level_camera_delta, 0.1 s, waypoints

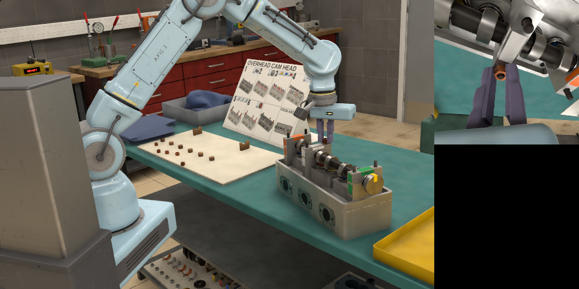R 236 369 1092, 0 100 0, -84 0 54, 12. Base. Camera 535, -3 32 95, 100 9 0

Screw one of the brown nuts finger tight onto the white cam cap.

R502500502501536501488 B500500500
